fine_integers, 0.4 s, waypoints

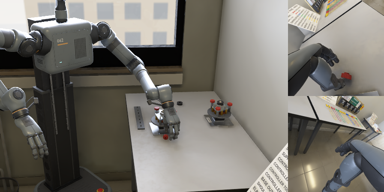R 443 -405 158, 0 0 -100, 100 0 0, 96, tips 17 -13 122, 29 106 123, 6 107 125, -18 107 121. L 620 228 39, 0 0 -100, -93 36 0, 48, tips 17 -14 123, 26 -79 125, 6 -79 125, -13 -40 67. Base. Camera 1541 -894 883, -64 65 -40, 71 71 1
44268,-40548,15770,-22207,-22210,6,9600,1683,-1274,12192,2906,10599,12349,560,10702,12461,-1797,10681,12108,61980,22826,3859,-17693,25913,11,4833,1657,-1411,12349,2643,-7864,12490,560,-7925,12463,-1311,-4032,6657,0,0,0

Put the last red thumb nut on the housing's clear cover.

44275,-40536,15777,-22209,-22211,6,9600,1682,-1267,12195,2905,10593,12351,560,10697,12462,-1797,10676,12109,62485,21844,3310,-17687,25911,-3,4782,1669,-1410,12351,2599,-7874,12486,560,-7932,12459,-1332,-4038,6631,4,2,1
